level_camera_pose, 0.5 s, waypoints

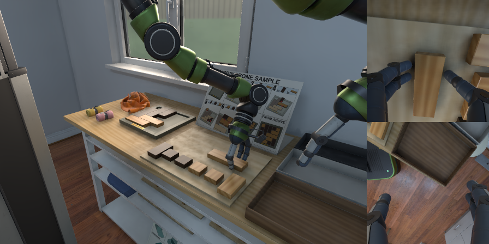R 297 239 344, 0 100 0, 100 0 -6, 126, tips 0 -75 146, 12 74 147, -12 74 147. L 187 458 662, 1 100 1, -66 1 -75, 55, tips 0 37 145, 12 -35 146, -12 -35 146. Base. Camera 1269, 0 42 91, 100 1 0
R574560336500600500600500494126t500500500i500500500m500500500 L547614416501600501434501425055t500500500i500500500m500500500 B500500500

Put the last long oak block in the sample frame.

L547615416501600501434501425048t500495500i500505500m500505500 B500500499
